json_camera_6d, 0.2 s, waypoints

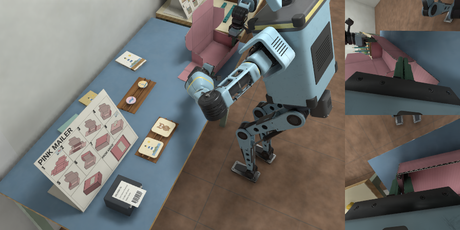R 372 -433 1919, 0 63 78, -58 64 -51, 9. L 212 -222 1710, 45 -16 88, -34 88 34, 2. Base. Camera 2041, 0 -64 -77
{"right": {"position": [0.372, -0.433, 1.919], "rotation": [0.817, 0.448, -0.364, -0.577, 0.636, -0.513], "gripper": 0.009}, "left": {"position": [0.212, -0.222, 1.710], "rotation": [0.826, 0.449, -0.342, -0.339, 0.879, 0.335], "gripper": 0.002}, "base": [0.000, 0.000, 0.000]}

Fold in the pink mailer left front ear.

{"right": {"position": [0.372, -0.432, 1.921], "rotation": [0.817, 0.448, -0.363, -0.577, 0.636, -0.513], "gripper": 0.005}, "left": {"position": [0.202, -0.224, 1.731], "rotation": [0.825, 0.447, -0.346, -0.340, 0.882, 0.327], "gripper": 0.004}, "base": [0.000, 0.000, 0.001]}
